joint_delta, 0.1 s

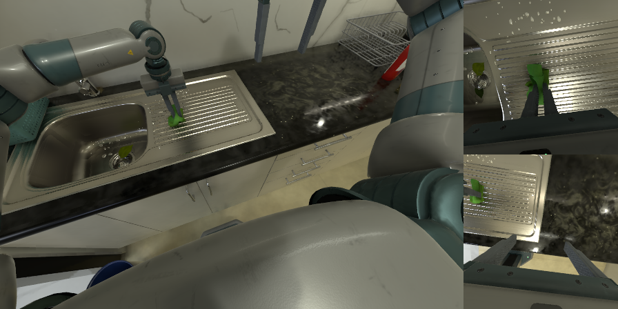R joints 106 53 -72 108 -70 115 -118, 515 -313 246, 0 0 -100, 0 -100 0, 128. L joints 93 17 -93 88 -88 88 -108, 632 26 15, 0 1 -100, 1 -100 -1, 12. Torso joints 631. Camera 120 -25 461, 49 -18 -85, -34 -94 0

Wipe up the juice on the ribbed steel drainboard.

R500500500499500500499500 L496470501479499497509494
